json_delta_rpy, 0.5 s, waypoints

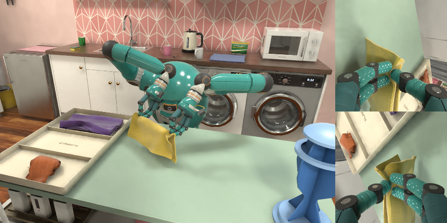R 499 -31 942, 57 -36 -74, -63 39 -67, 0, tips 0 -8 144, 12 6 145, -12 8 145. L 611 147 942, 57 -36 -74, 63 -40 67, 0, tips 0 7 143, 12 -7 145, -12 -9 145. Base. Camera 1433 367 1408, -88 -26 -41, -29 96 1

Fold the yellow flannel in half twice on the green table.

{"right": {"position": {"x": 38.4, "y": -19.0, "z": 11.5}, "rotation": {"roll": -0.5, "pitch": -1.0, "yaw": 0.1}, "thumb": {"thumb_x": 0.0, "thumb_y": 21.5, "thumb_z": -12.5}, "index": {"index_x": 0.0, "index_y": -14.9, "index_z": -7.6}, "middle": {"middle_x": 0.0, "middle_y": -16.4, "middle_z": -8.7}}, "left": {"position": {"x": 40.2, "y": -18.0, "z": 11.3}, "rotation": {"roll": -0.7, "pitch": -1.2, "yaw": 0.0}, "thumb": {"thumb_x": 0.0, "thumb_y": -18.8, "thumb_z": -10.4}, "index": {"index_x": 0.0, "index_y": 14.7, "index_z": -7.3}, "middle": {"middle_x": 0.0, "middle_y": 17.0, "middle_z": -8.2}}, "base": {"forward": -0.1, "left": -0.1, "turn_left": 0.0}}
